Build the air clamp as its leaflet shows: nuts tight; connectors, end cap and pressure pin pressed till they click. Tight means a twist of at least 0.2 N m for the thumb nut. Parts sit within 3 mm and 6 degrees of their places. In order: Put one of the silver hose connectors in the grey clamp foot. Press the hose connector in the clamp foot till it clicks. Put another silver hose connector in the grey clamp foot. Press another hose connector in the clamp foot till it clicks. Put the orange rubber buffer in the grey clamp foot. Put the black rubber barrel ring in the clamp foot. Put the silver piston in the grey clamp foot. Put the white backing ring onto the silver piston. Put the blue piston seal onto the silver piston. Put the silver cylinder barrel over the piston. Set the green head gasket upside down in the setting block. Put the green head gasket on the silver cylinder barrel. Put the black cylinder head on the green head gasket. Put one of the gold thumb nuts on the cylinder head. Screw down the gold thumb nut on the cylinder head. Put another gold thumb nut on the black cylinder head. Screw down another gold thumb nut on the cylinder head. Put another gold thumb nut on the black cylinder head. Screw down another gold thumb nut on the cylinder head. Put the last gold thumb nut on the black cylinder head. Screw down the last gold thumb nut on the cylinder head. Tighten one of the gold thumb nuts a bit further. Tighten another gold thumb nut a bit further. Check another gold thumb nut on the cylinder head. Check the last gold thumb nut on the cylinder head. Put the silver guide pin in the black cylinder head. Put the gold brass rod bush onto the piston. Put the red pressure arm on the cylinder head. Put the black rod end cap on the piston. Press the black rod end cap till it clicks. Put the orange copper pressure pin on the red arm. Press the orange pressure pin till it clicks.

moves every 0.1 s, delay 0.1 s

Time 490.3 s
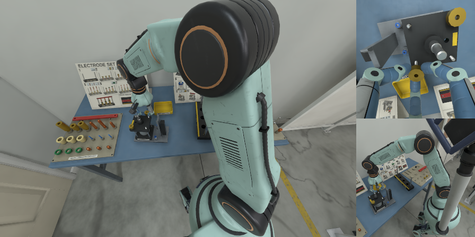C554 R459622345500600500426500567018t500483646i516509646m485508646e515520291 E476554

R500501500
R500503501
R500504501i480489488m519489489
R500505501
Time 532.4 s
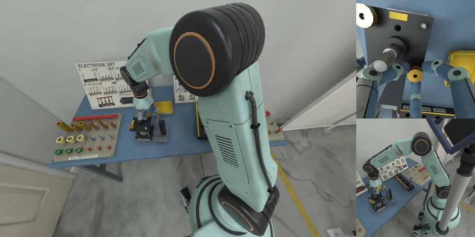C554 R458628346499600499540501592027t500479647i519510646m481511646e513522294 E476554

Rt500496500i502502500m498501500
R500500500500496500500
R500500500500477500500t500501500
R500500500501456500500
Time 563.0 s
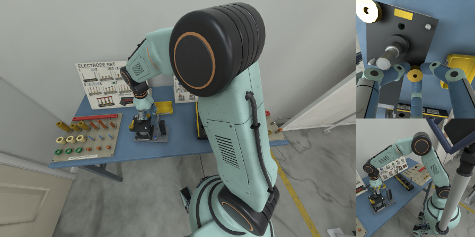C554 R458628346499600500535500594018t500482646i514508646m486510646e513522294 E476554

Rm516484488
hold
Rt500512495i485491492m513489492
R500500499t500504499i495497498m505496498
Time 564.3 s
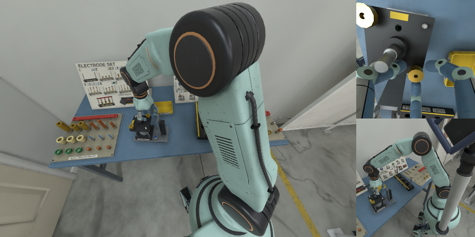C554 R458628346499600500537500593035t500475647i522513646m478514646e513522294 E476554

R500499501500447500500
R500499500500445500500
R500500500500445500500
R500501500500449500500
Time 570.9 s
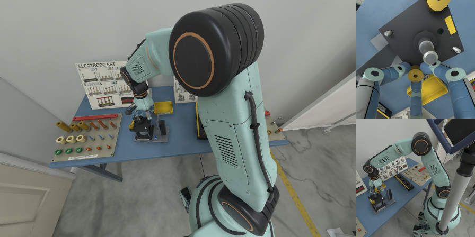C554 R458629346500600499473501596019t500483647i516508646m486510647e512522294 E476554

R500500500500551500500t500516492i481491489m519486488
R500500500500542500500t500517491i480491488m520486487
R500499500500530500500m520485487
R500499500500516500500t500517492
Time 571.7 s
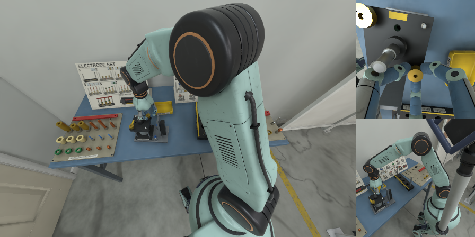C554 R458628346500600499540501592019t500483647i515508646m485509647e512522294 E476554

Rt500509496i489495495m511491494
Rt500503498i496498498m504497498
Rt500499500i501500500m499500500
Rt500497500i503502500m497501500
Rt500495500i504503500m496502500
Rt500493500i507504500m493504499
Rt500495500i504503500m495503499
hold
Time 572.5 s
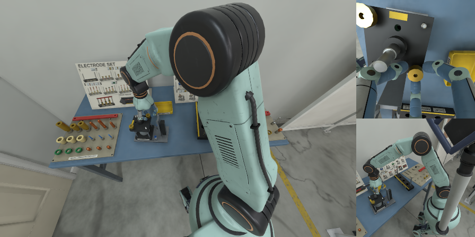C554 R458628346500600500539501592033t500475647i521512646m479512647e513522294 E476554

R500500500500496500500
R500500500500477500500
R500500500500456500500
R500500500500447500500
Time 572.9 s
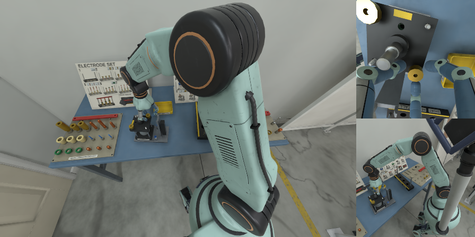C554 R458628346500600499525501597036t500474647i522513646m477513646e513522294 E476554

R500500500500446500500m501500500
R500500500500446500500
R500500500500449501500
R500500500500468501500
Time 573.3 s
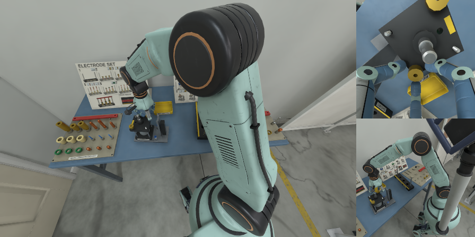C554 R458628346500600499447500585036t500474647i522513646m478513646e512522294 E476554

R500500500500489500500
hold
hold
Rt500506500i496498500m503497500
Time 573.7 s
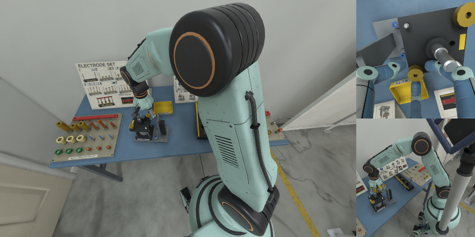C554 R458628346499600499425500566035t500474647i522513646m478513646e512522294 E476554

hold
Rt500506500i496497500m504497500
Rt500506500i496497500m504498500
Rt500506500i496497500m504498500
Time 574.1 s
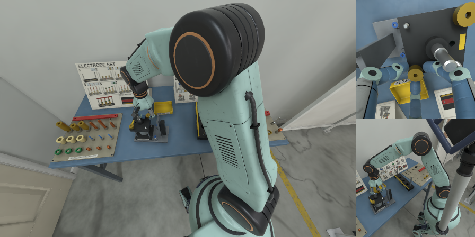C554 R458628346500600499425500566026t500480647i518511646m481511646e512522294 E476554

Rt500500499i496498500m504498500
Rt500505498i497498499m504498499
Rt500511495i489494494m511494494
R500500500500502500500t500517492i482490489m518490489
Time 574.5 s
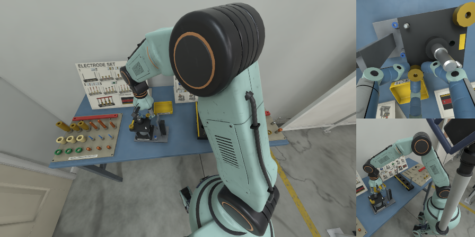C554 R458628346500600499425500566021t500481647i516509647m483509647e513522294 E476554

R500500500500514500500t500518491i481489488m519489488
R499500500500528500500
R499500500500540500500
R500500500500548500500m517488489
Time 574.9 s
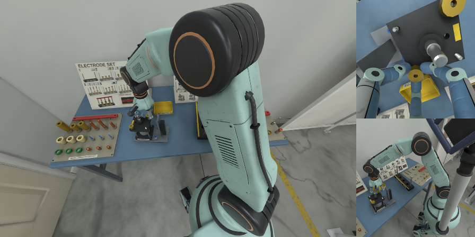C554 R458628346500600499448500585019t500483646i515508646m485510646e512522294 E476554

R500500500500552500500
R500500500500551500500
R500500500500542500500
R500500500500530500500
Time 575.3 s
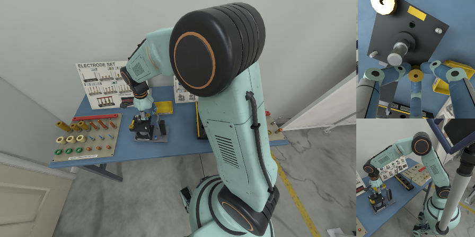C554 R458629346499600500520501598019t500483646i516508646m485510646e513522294 E476554

R500500500500516500500
hold
R500499500500501500500i480491489m516487490
hold
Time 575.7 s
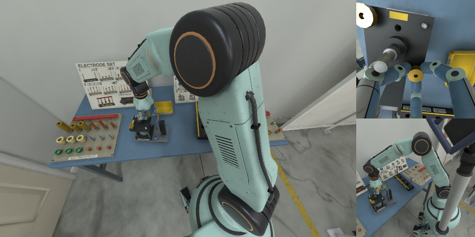C554 R458629346499600500540501592019t500483646i516508646m485510646e513522294 E476554

hold
Rt500513494i485492492m513490492
Rt500504498i495497498m505497498
Rt500499500i501500500m499501500
Rt500497500i503501500m497502500
Rt500495500i504502500m496502500
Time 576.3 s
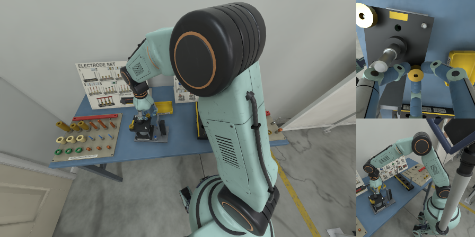C554 R458628346499600500540501592022t500481647i517509647m484511646e513522294 E476554

Rt500492500i506504500m494503500
Rt500494500i504503500m496502500
Rt500497500
R500500501500496500500
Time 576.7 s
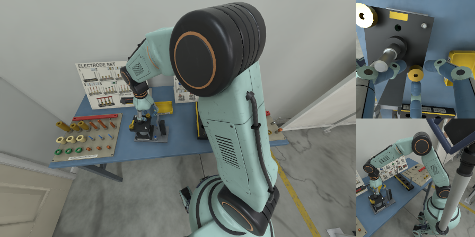C554 R458628346499600500540501592035t500474647i522512646m479513646e513522294 E476554

R500500501500477500500
R500500500500456500500
R500500499500446500500
R500500500500445500500
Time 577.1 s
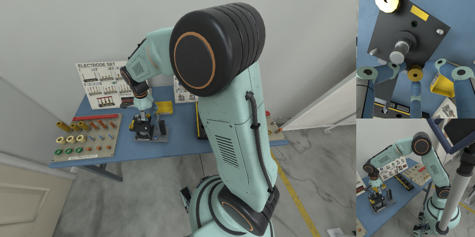C554 R458628346499600499486501599036t500474647i522513646m478513646e513522294 E476554

R500500500500445500500
R500500500500449500500
R500500500500468500500
R500500500500489500500
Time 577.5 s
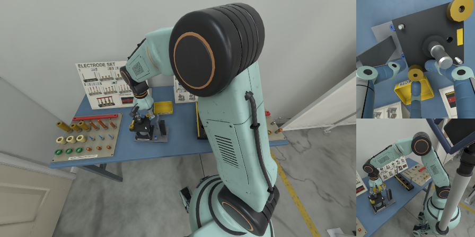C554 R458628346500600499428500569036t500474647i522513646m478513646e513522294 E476554

hold
hold
Rt500506500i496498500m503497500
hold
Rt500506499i496498500
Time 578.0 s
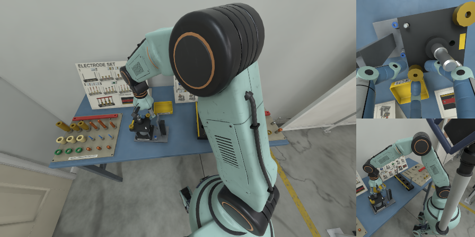C554 R458628346500600499425500567031t500477647i521512646m479512646e512522294 E476554

Rt500506500i496498500m504498500
Rt500505500i496498500
Rt500499500i496498500m504498500
Ri500499500m504498500
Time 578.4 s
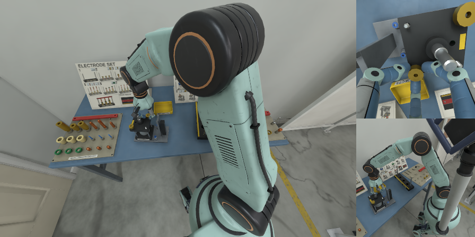C554 R458628346500600499425500567023t500480647i517509647m483510647e512522294 E476554

Rt500508497i493496497m506496497
Rt500515494i485492492m513492492
Rt500519491i479489487m519489487
Rm519489489
Rt500517492
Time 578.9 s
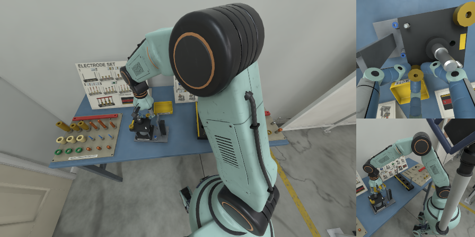C554 R458628346500600499425500567018t500483646i515509646m485509646e512522294 E476554

R500500500500507500500
R500500501500520500500i481489489
R500501501500534500500
R500501500500545500500
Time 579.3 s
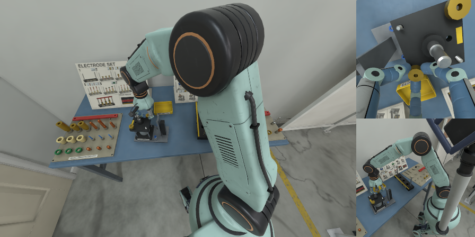C554 R458628346500600499441501580018t500483646i515509646m485509646e512522294 E476554

R500501500500552500500
R500501500500553500500
R500500500500546500500
R500500500500536499500
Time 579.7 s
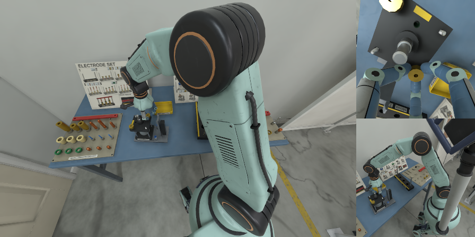C554 R458628346499600499520501598018t500483646i515509646m485509646e513522294 E476554

R500501501500523499500
R500501501500510500500
hold
hold
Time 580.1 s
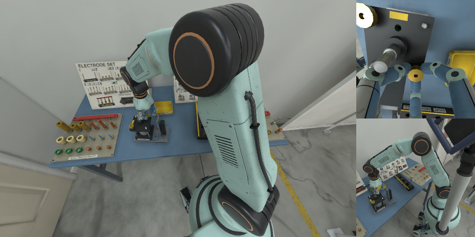C554 R458628346500600499540501592018t500483646i515509646m485509646e512522294 E476554

Rt500509496i490494495m510495495
Rt500501500i499500500m501500500
Rt500498500i502501500m498501500
Rt500496500i503502500m497502500
R500501500t500493500i506503500m494504500
Rt500492499i506503500m494503500
Rt500496499i504502500m497502500
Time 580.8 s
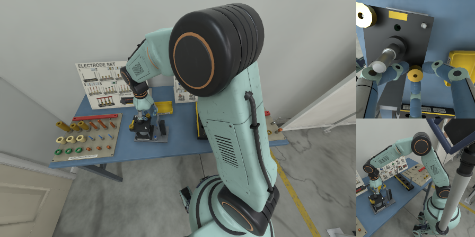C554 R458629346500600499539501592027t500478647i519511646m481511646e512522294 E476554

Rt500499500
R500500500500488500500
R500500500500466500500
R500500500500451500500
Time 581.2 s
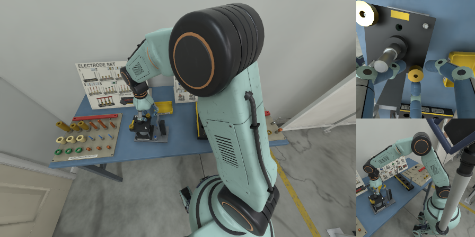C554 R458629346500600499533501595036t500474647i522513646m478513646e512522294 E476554

R500500500500445501500
R500500500500445501500
R500500500501445500500
R500500500501457500500
